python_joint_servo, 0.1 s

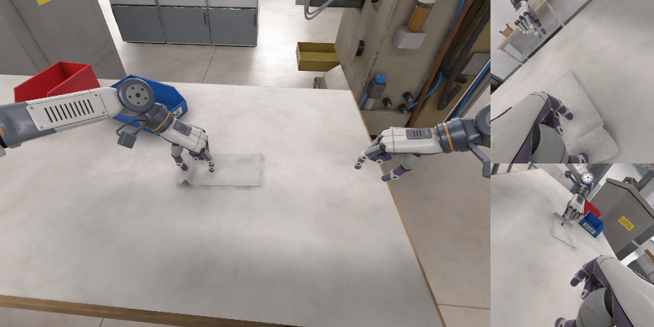R joints 57 67 -56 98 120 -62 -57, 516 -261 64, 6 24 -97, 26 93 25, 34, tips 15 13 124, 15 80 125, 6 43 75, -10 41 66, -22 39 60. L joints 88 50 -98 92 121 -57 -61, 537 167 16, 1 -2 -100, 0 100 -2, 35, tips 15 -15 124, 15 -87 126, 7 -44 74, -10 -40 66, -21 -39 60. Torso joints 637. Base. Camera 127 5 485, 68 5 -73, 8 -100 0
right.servo_j([0.994, 1.177, -0.977, 1.709, 2.092, -1.083, -0.995])
right.gripper.move(0.034)
right.move_thumb(0.015, 0.013, 0.124)
right.move_index(0.015, 0.080, 0.125)
right.move_middle(0.006, 0.043, 0.075)
right.move_ring(-0.010, 0.041, 0.066)
right.move_little(-0.022, 0.039, 0.060)
left.servo_j([1.535, 0.871, -1.717, 1.600, 2.115, -0.989, -1.061])
left.gripper.move(0.035)
left.move_thumb(0.015, -0.015, 0.124)
left.move_index(0.015, -0.087, 0.126)
left.move_middle(0.007, -0.044, 0.074)
left.move_ring(-0.010, -0.040, 0.066)
left.move_little(-0.021, -0.039, 0.060)
torso.move(0.637)
base.move(0.000, 0.000, 0.000)

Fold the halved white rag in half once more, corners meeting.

right.servo_j([0.998, 1.170, -0.979, 1.705, 2.086, -1.086, -0.989])
right.move_middle(0.006, 0.044, 0.075)
right.move_little(-0.021, 0.039, 0.060)
left.servo_j([1.513, 0.879, -1.714, 1.582, 2.128, -0.993, -1.094])
left.gripper.move(0.067)
left.move_thumb(0.016, 0.010, 0.123)
left.move_index(0.015, -0.102, 0.124)
